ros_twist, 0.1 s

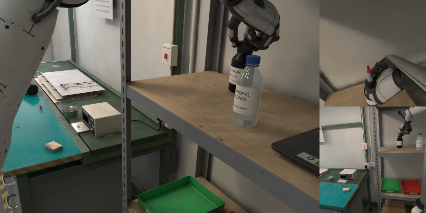R 416 749 493, -12 61 -78, 98 20 1, 38, tips 21 37 176, 34 95 178, 9 97 178, -14 57 90, -30 56 81. Camera 368 -183 625, -20 91 -36, 97 23 3

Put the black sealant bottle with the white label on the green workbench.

twist: {linear: {x: -0.004, y: -0.007, z: 0.004}, angular: {x: 0.00, y: 0.00, z: 0.00}}
gripper: {position: 0.023}
thumb: {thumb_x: 0.000, thumb_y: 0.000, thumb_z: 0.000}
index: {index_x: -0.001, index_y: -0.011, index_z: 0.000}
middle: {middle_x: 0.000, middle_y: -0.012, middle_z: -0.001}
ring: {ring_x: 0.001, ring_y: -0.001, ring_z: -0.015}
little: {little_x: 0.002, little_y: 0.005, little_z: -0.017}
